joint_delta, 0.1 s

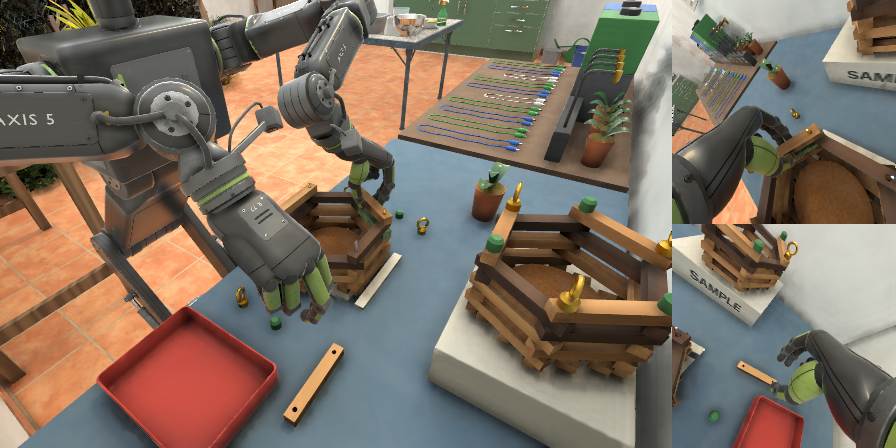R joints 114 43 -112 102 73 -63 63, 558 -188 161, -1 -1 -100, 100 1 -1, 34, tips 15 22 125, 24 71 126, 6 71 125, -10 40 66, -21 39 60. L joints 109 14 -112 94 82 -99 136, 502 93 114, 0 -1 -100, -50 -87 1, 17, tips 15 -31 125, 23 -62 125, 6 -62 125, -10 -40 66, -22 -39 59. Torso joints 392. Base. Camera 758 -379 482, -45 64 -62, 83 56 -3

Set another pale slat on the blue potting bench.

R500500500500500500500501t500500500i500500500r500500500l500500500 L500500500500500500500483t501492498i500504499m500504499r500500499l500500500 B500500500
